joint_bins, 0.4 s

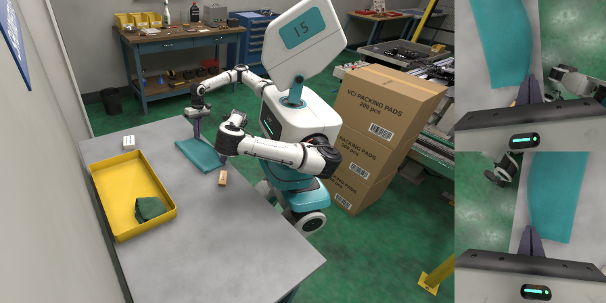R joints 73 81 -77 114 -87 79 -83, 389 -354 843, 5 18 -98, 90 42 12, 3. L joints 100 -12 -102 104 -96 73 53, 288 -141 844, 18 -10 -98, -90 -41 -12, 3. Torso joints 306. Base. Camera 511 767 1636, -20 -76 -62, -98 21 6

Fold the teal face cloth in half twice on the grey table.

154 112 131 116 139 154 135 0 140 143 146 127 146 140 108 0 129 128 128 128
